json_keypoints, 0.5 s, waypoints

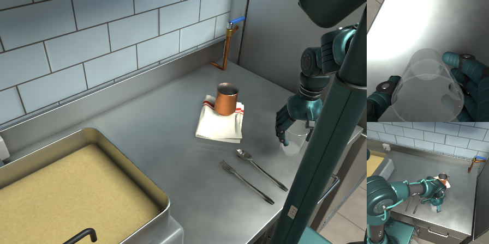R 269 352 63, 0 0 -100, -62 78 1, 62, tips 0 -43 144, 35 26 146, 12 37 147, -12 37 147, -35 27 146. Camera -486 67 697, 54 55 -64, 73 -68 4
{"arm": {"points": [269.9, 351.4, 183.2, 294.8, 319.8, 62.9, 243.8, 383.9, 63.4], "thumb": [0.0, -43.3, 144.3], "index": [34.5, 25.7, 145.6], "middle": [11.5, 36.7, 147.0], "ring": [-11.5, 36.8, 146.9], "little": [-34.5, 26.7, 145.9]}}

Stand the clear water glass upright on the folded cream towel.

{"arm": {"points": [269.7, 351.5, 212.7, 290.3, 325.5, 92.6, 248.4, 378.1, 92.9], "thumb": [0.0, -28.8, 143.2], "index": [34.5, 25.6, 145.7], "middle": [11.5, 24.6, 145.5], "ring": [-11.5, 25.6, 145.6], "little": [-34.5, 26.6, 145.9]}}
